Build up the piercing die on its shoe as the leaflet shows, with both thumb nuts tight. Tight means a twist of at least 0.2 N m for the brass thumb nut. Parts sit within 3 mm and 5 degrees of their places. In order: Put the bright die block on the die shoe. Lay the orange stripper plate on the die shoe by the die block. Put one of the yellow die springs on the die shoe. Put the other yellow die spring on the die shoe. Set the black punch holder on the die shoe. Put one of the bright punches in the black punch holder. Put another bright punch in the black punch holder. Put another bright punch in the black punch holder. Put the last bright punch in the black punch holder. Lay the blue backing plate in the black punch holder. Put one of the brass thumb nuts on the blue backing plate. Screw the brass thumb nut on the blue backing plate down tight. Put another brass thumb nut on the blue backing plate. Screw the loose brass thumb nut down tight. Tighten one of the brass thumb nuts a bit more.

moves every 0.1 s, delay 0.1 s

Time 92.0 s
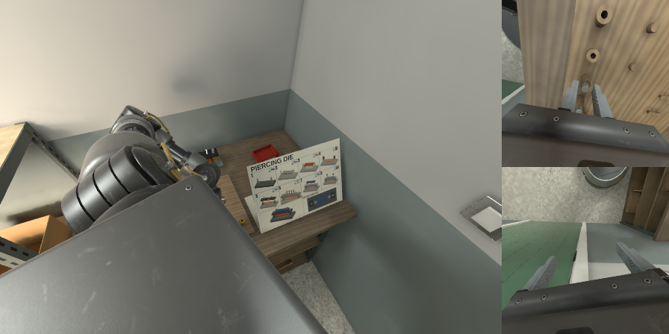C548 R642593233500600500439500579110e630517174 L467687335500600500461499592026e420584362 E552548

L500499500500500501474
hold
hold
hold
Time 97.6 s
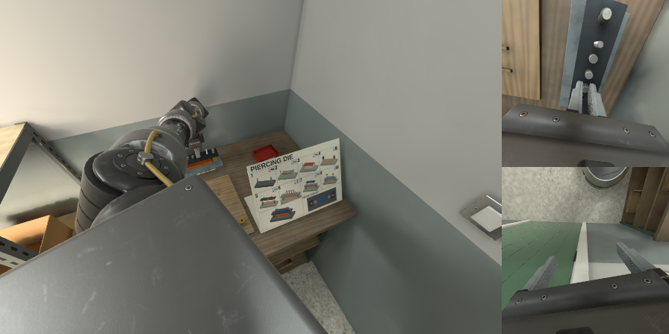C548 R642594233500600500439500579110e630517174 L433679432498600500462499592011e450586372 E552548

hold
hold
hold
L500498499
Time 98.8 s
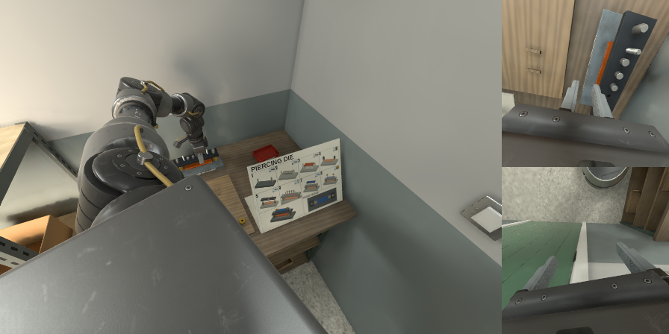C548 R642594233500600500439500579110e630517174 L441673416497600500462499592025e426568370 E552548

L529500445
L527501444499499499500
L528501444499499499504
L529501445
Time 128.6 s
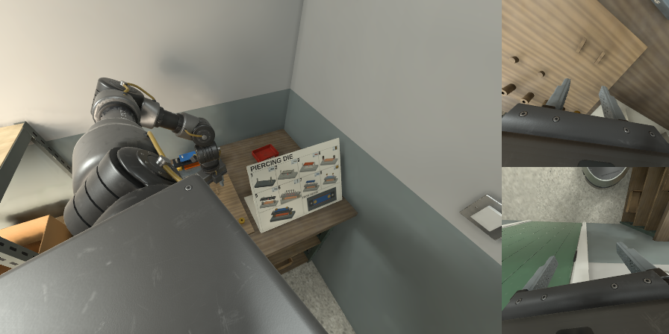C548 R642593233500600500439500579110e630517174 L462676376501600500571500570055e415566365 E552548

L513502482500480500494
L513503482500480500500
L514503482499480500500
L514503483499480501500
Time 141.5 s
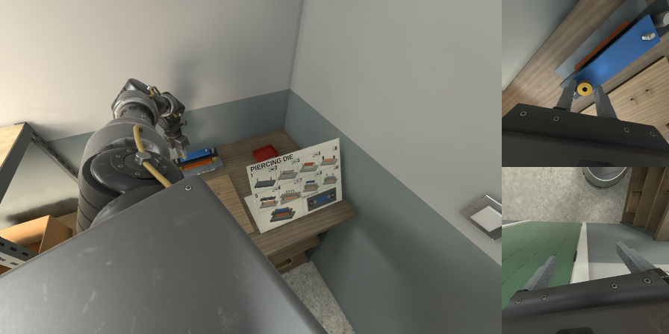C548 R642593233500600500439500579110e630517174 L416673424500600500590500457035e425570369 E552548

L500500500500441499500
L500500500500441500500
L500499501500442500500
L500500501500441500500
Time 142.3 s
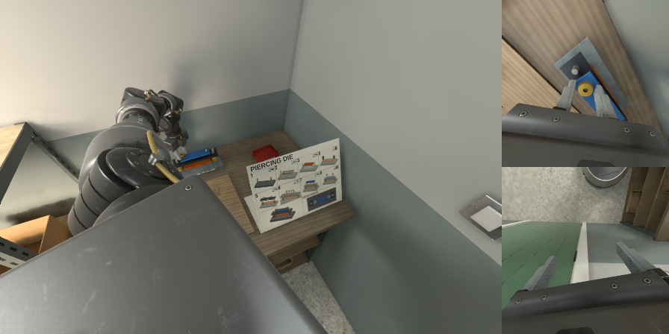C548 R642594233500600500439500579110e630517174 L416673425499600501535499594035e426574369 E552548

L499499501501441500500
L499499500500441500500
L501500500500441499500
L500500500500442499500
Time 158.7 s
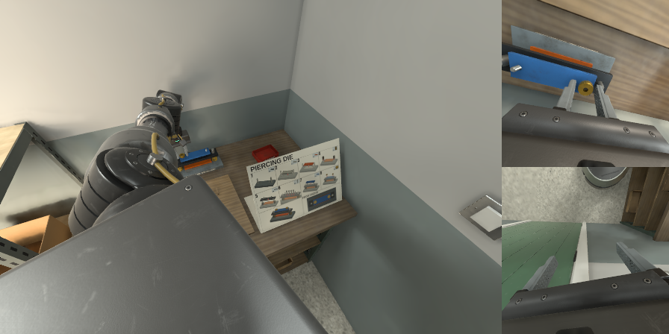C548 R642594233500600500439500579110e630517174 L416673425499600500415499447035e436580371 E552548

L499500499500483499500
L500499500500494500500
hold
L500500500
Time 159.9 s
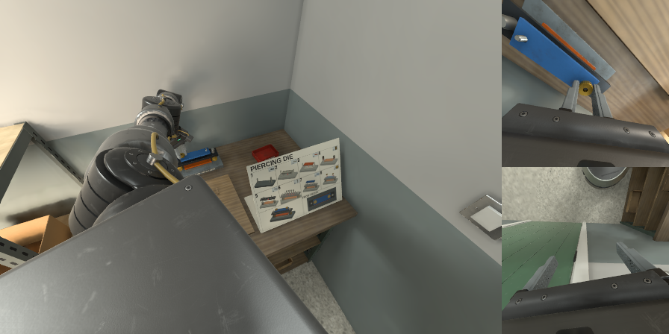C548 R642593233500600500439500579110e630517174 L416673424499600500435499424024e436580371 E552548

L500500500500549500500
L500500500500555500500
L500500500500556500500
L500500499500556500500
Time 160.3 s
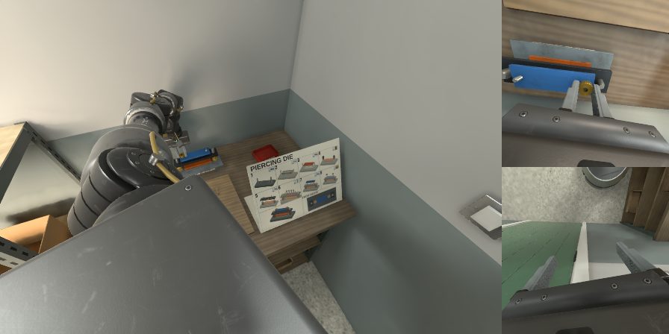C548 R642593233500600500439500579110e630517174 L416673425499600500402499480024e430577370 E552548

L500500499500556500500
L500501499500556500500
L500501499500555500500
L500501499500555500500
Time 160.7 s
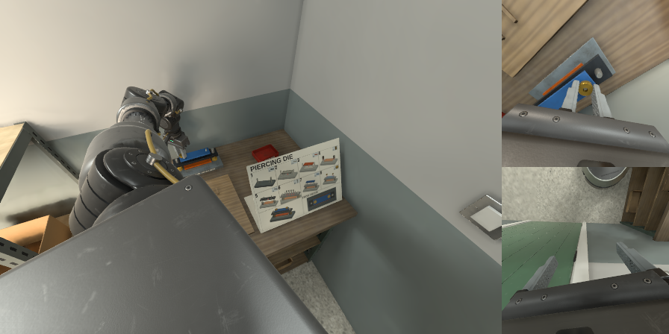C548 R642593233500600500439500579110e630517174 L416673425500600501417499556024e426574369 E552548

L500501499500555500500
L500501499500555500500
L500501499500556500500
L500501498500556500500
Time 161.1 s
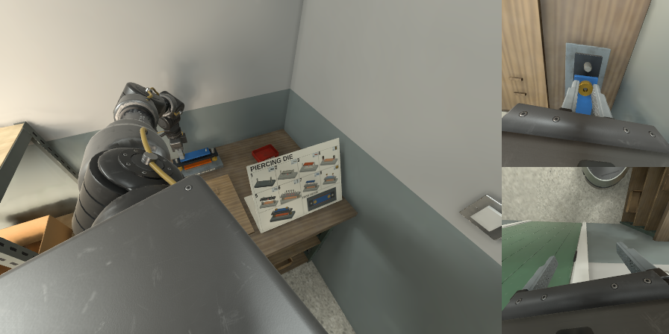C548 R642593233500600500439500579110e630517174 L416672425500600501491499600024e426571369 E552548

L500501498500555500500
L500501498500555500500
L500501498500555500500
L500501498500556500500
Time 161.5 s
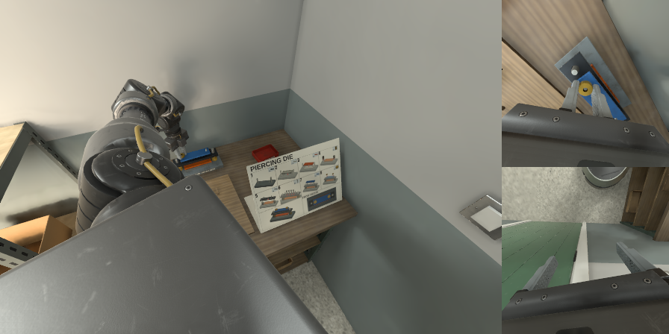C548 R642593233500600500439500579110e630517174 L416672425500600500556500583024e425570369 E552548

L500501498500556500500
L500501498500555500500
L500501498500555499500
L500501497500556499500
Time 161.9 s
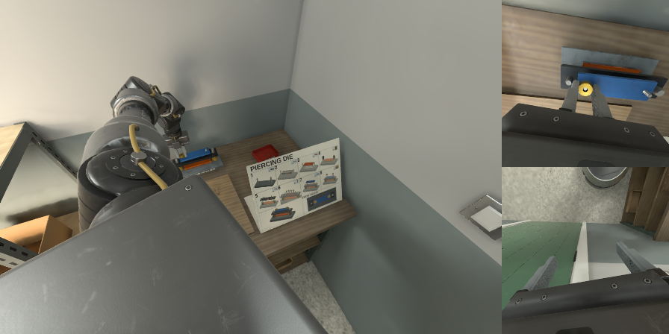C548 R642593233500600500439500579110e630517174 L416672425500600500598500519024e426568370 E552548

L500501497500555499500
L500501497500555500500
L500501497499556500500e502503500
L500501497499556500500
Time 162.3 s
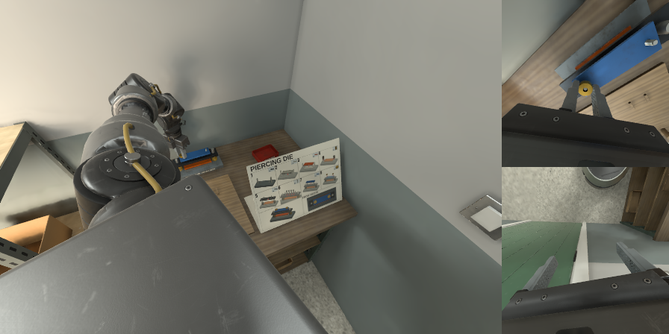C548 R642593233500600500439500579110e630517174 L416672425499600501583501445024e426567370 E552548

L500501497499556500500
L500501497499556500500e501502500
L500501497499543500500
L500501497499522500500
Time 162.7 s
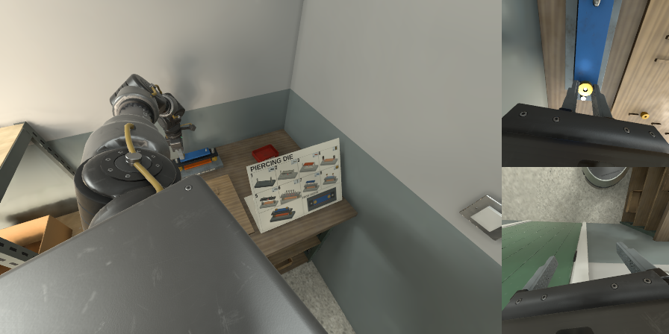C548 R642593233500600500439500579110e630517174 L416672425499600500520500402024e426567370 E552548

hold
hold
hold
L500501497499500500515
L500501497499500500511
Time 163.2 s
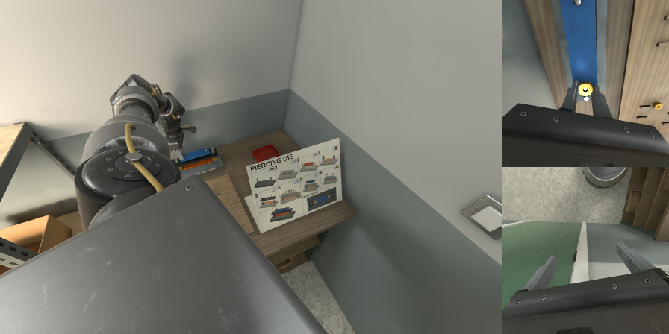C548 R642593233500600500439500579110e630517174 L416672425499600500508500400024e426567370 E552548

hold
hold
L500500501500487500500
L500500501501465500500
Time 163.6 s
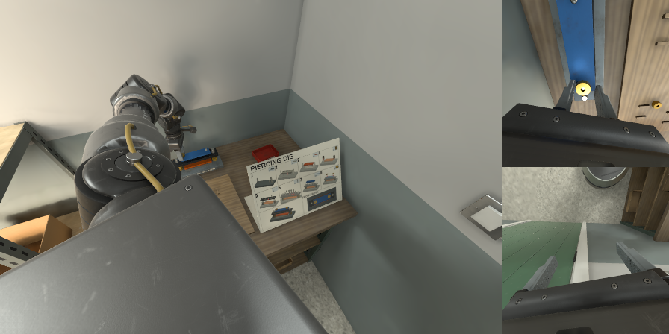C548 R642593233500600500439500579110e630517174 L416673424499600499509500400035e426567371 E552548

L500500501501448500500
L500499500500441500500
L500499500500441500500
L500499500500440500500
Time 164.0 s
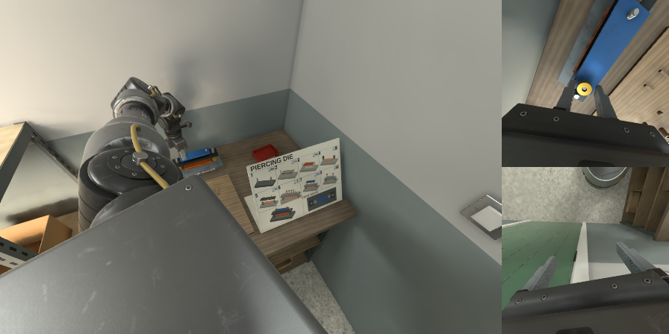C548 R642593233500600500439500579110e630517174 L416673424499600500572500431035e426569370 E552548

L500500500501441500500
L500500501501442500500
L500500501500441500500
L500499500500441500500
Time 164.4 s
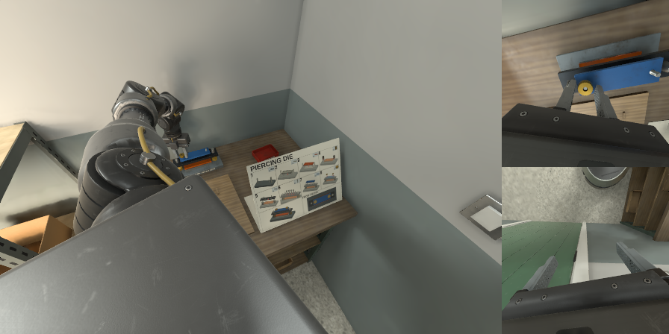C548 R642593233500600500439500579110e630517174 L416673425499600501600501507035e425571369 E552548

L501500500500441500500
L500500500500441500500
L500500500500442500500
L499499500501442500500
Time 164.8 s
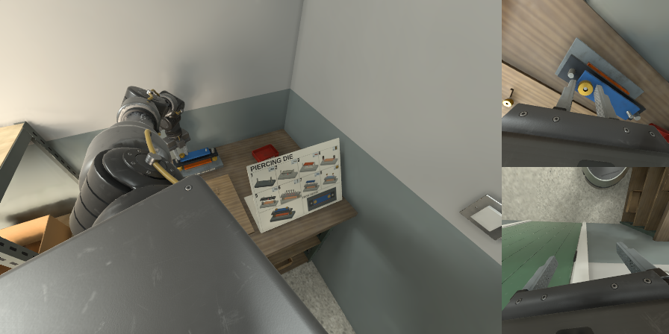C548 R642593233500600500439500579110e630517174 L416673425499600501563500578035e427574369 E552548

L500500500501441500500
L500500501500441500500
L500500500500441500500e515510503
L501499501500441500500
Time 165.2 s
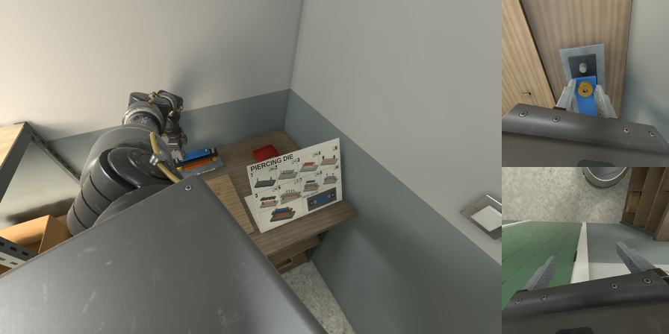C548 R642593233500600500439500579110e630517174 L416673425499600500484499599035e429577369 E552548

L499499500500442500500e518507504
L501500499501441499500
L500500499501441500500
L500500499500442500500
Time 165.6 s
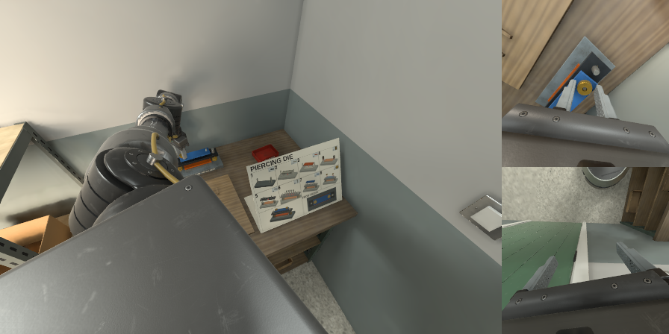C548 R642593233500600500439500579110e630517174 L416673424499600500416499555035e437581371 E552548

L500500500500450500500e491496500
L499500500500463499500
L500500499500478499500
L500499500500491500500
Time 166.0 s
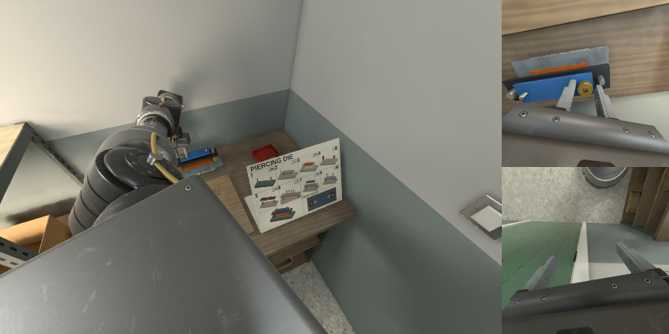C548 R642593233500600500439500579110e630517174 L416673424499600500400499495035e436581371 E552548

hold
hold
L500500500500501500477
hold
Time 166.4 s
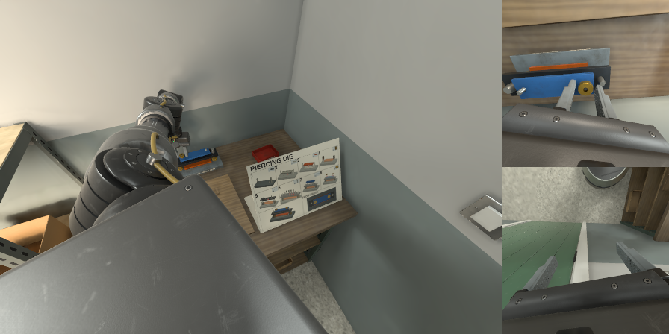C548 R642593233500600500439500579110e630517174 L416673424498600500400498491035e437581371 E552548

L500500500500500500500
hold
hold
hold
L500500500500512500500e490496498
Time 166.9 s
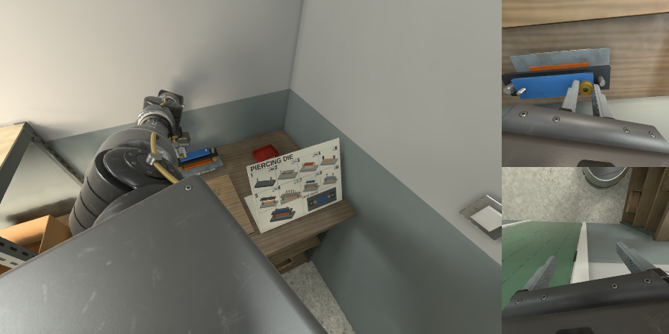C548 R642593233500600500439500579110e630517174 L416673425498600500400498491024e437581371 E552548

L500500499500533500500
L500500499500550500500e482493497
L500500499499556500500
L500500500499557501500e500499500
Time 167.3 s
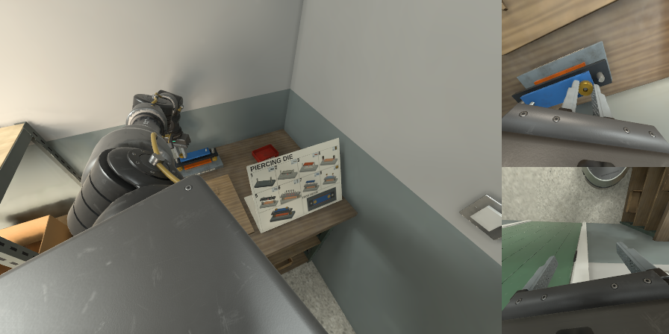C548 R642593233500600500439500579110e630517174 L416673425498600501405498530024e431578370 E552548

L500500500500557501500e499501500
L500500500500557501500
L500500500500556501500
L500500499500556501500
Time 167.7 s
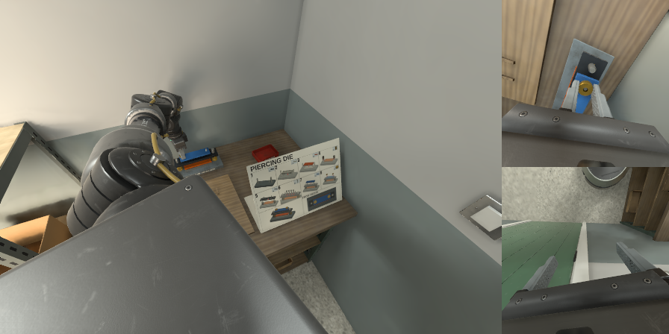C548 R642593233500600500439500579110e630517174 L416673425499600501455499589024e430578369 E552548

L500500499500557501500
L500500499499557501500
L500500499499557501500
L500500499499556501500
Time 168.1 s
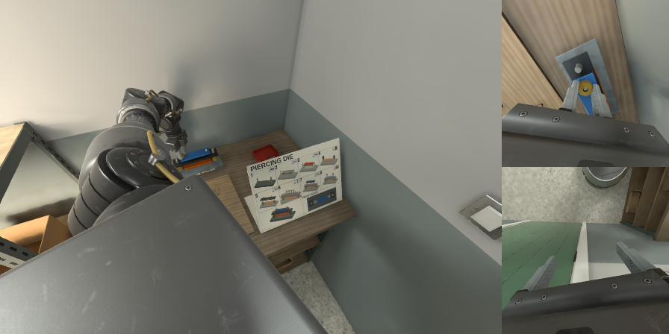C548 R642593233500600500439500579110e630517174 L416673425499600501533499594024e427574369 E552548

L500500499500556500500
L500500499499557500500
L500501499499557500500
L500501498500557500500
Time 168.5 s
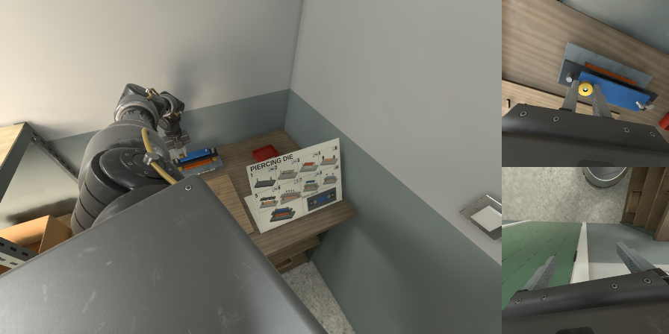C548 R642593233500600500439500579110e630517174 L416673425499600501591500542024e426572369 E552548

L500501498500557500500
L500501498499557500500
L500501498499557500500
L500501498499545500500
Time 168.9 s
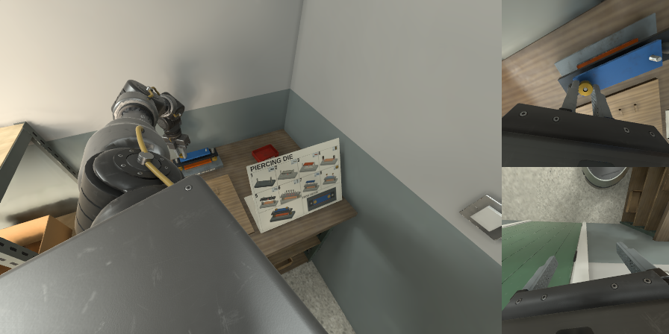C548 R642593233500600500439500579110e630517174 L416673425500600501593500464024e425570369 E552548

L500501498499524500500
hold
hold
L500501498499500500515
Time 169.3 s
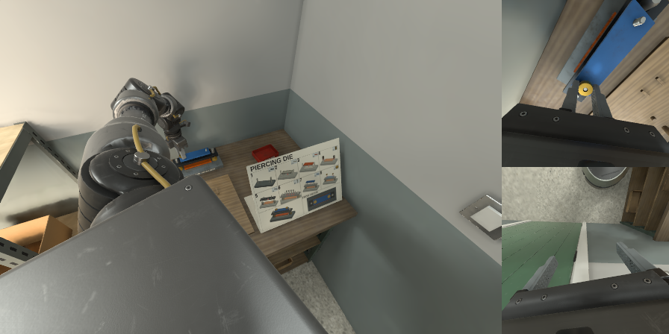C548 R642593233500600500439500579110e630517174 L416673425500600501571500430024e426569370 E552548

L500501498499500500511
hold
hold
L500497500500499500500
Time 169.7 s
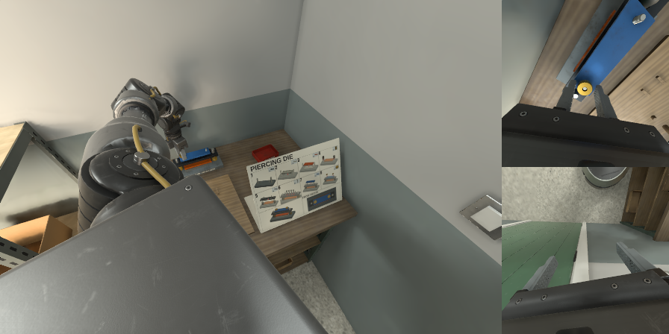C548 R642593233500600500439500579110e630517174 L416673424500600500571500429035e426570370 E552548

L500487499500498500500
L500479496500497500500
L498485485500491500500
L497497473500484500504
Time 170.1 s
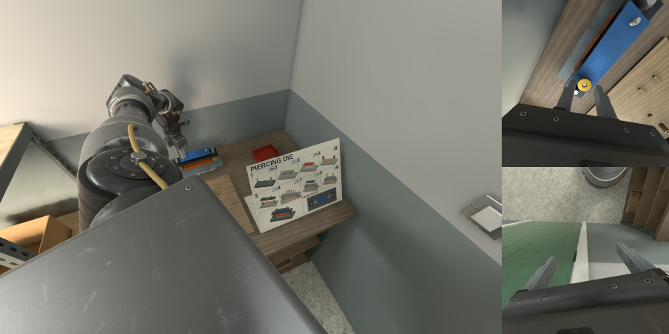C548 R642593233500600500439500579110e630517174 L416669424500600500572500431035e423566369 E552548

L495504467500481500500
L496506467500480500500
L496506468499480500500
L497506468499480499500
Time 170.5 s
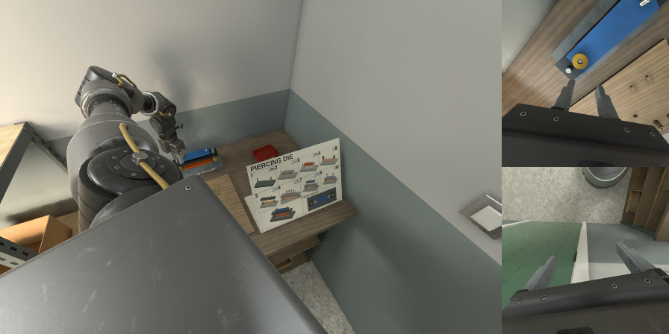C548 R642593233500600500439500579110e630517174 L414669412499600500587501450039e411559364 E552548

L496506467499480499500
L496506467500480500500
L496506467500480500503e485494488
L496506467500480500500e486495487
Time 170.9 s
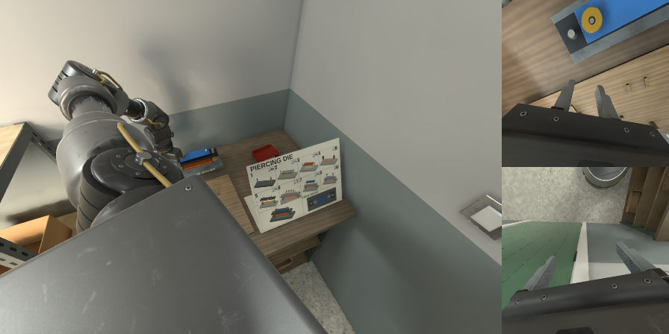C548 R642593233500600500439500579110e630517174 L412672399500600500597500477039e404555358 E552548

L496506468499481499500
L496507468499481499500
L496507467499480500497
L496506467500480500500
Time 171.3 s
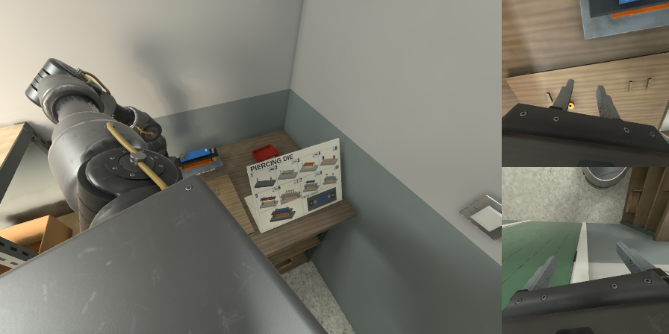C548 R642593233500600500439500579110e630517174 L411675386500600499600500504042e398552354 E552548

L496506468500480500500
L496506468500481500500
L495506467499480500500
L495506467499480500500e499496498
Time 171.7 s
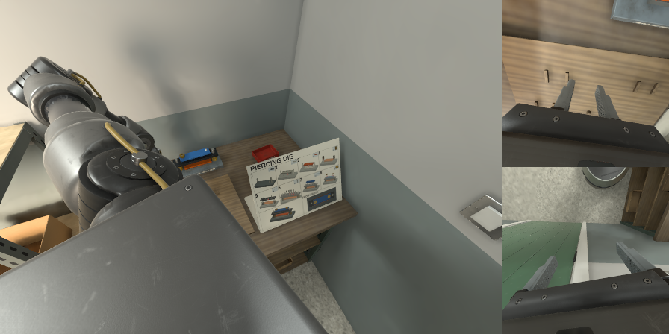C548 R642593233500600500439500579110e630517174 L409677373500600500595500532039e395550351 E552548

L496506469500481500500e504494503
L497507470500482500500e506497506
L498510478500486500505e510503509
L498513486500491500500e511508511
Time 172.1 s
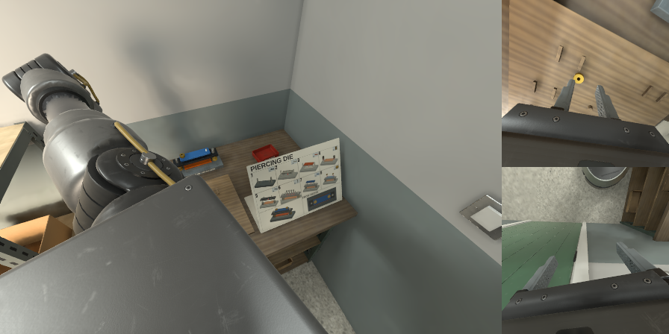C548 R642593233500600500439500579110e630517174 L407680360500600500583500556039e396549351 E552548

L499510494
L500504499500499500497
L500500500
hold
